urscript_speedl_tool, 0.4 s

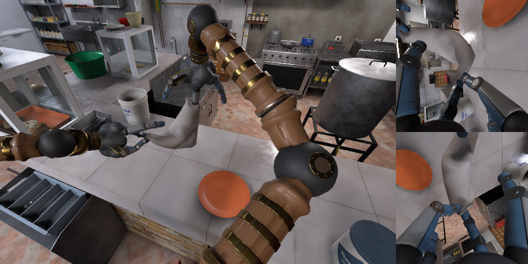R -14 347 615, -10 94 32, 3 -32 95, 0, tips 0 -16 178, 116 0 177, 3 3 178, -116 0 177. L -220 476 527, 60 49 63, 37 52 -77, 0, tips 0 10 183, 115 0 177, 0 -7 182, -116 0 177. Camera 771, 0 65 76, 100 1 0

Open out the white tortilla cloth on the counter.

speedl(in_tool([-0.067, -0.055, 0.158, 0.14, 0.26, -0.07]), a=5) # right
rq_move(255) # right
set_thumb([0.000, 0.000, 0.000]) # right
set_index([0.000, 0.000, 0.000]) # right
set_middle([0.000, 0.000, 0.000]) # right
set_ring([0.000, 0.000, 0.000]) # right
speedl(in_tool([0.045, -0.084, -0.083, 0.25, -0.57, -0.02]), a=5) # left
rq_move(255) # left
set_thumb([0.000, 0.000, 0.000]) # left
set_index([0.000, 0.000, 0.000]) # left
set_middle([0.000, 0.000, 0.000]) # left
set_ring([0.000, 0.000, 0.000]) # left
